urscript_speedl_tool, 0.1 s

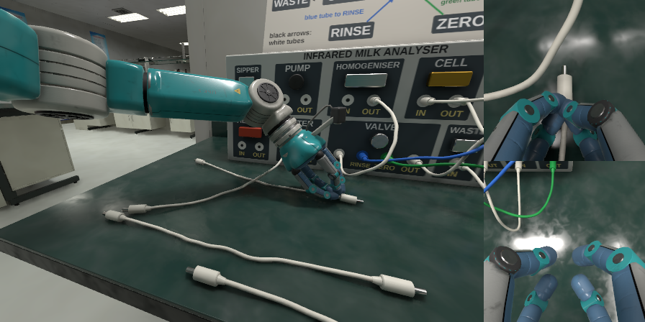R 469 -38 137, 18 82 54, 49 40 -77, 22, tips 0 -18 123, 18 0 123, 0 18 123, -18 0 123. L 173 171 331, 65 70 -30, 15 -50 -85, 0, tips 0 1 121, 6 0 124, 0 -9 122, -9 0 123. Base. Head 19 19. Camera 192, 0 33 95, 100 0 0

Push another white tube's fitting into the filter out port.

speedl(in_tool([0.000, 0.000, 0.000, 0.00, 0.00, 0.00]), a=5) # right
rq_move(209) # right
set_thumb([0.000, 0.000, 0.000]) # right
set_index([0.000, 0.000, 0.000]) # right
set_middle([0.000, 0.000, 0.000]) # right
set_ring([0.000, 0.000, 0.000]) # right
speedl(in_tool([-0.027, 0.035, -0.028, 0.01, -0.03, -0.02]), a=5) # left
rq_move(255) # left
set_thumb([0.000, 0.000, 0.000]) # left
set_index([0.004, 0.000, 0.009]) # left
set_middle([0.000, -0.004, 0.013]) # left
set_ring([0.000, 0.000, 0.000]) # left
set_base([0.000, 0.000, 0.00])
set_head([0.00, 0.00])
